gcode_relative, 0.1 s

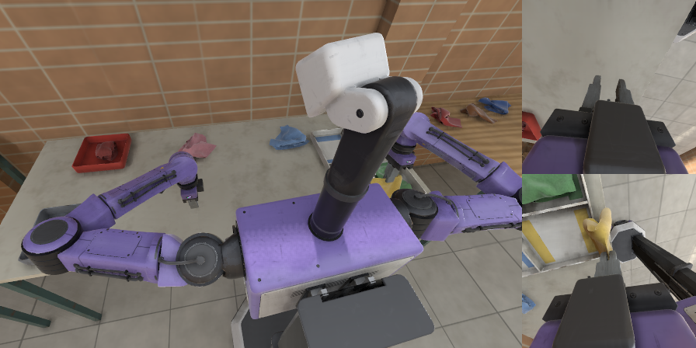R 285 -408 1011, -18 0 -98, -98 2 18, 4. L 398 292 919, 8 1 -100, -100 3 -8, 30. Base. Camera -143 189 1667, 63 -17 -76, -23 -97 3

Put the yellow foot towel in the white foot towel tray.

T1 G91 G1 X6.6 Y0.0 Z-4.7 A-0.1 B0.9 C0.4 S0.0
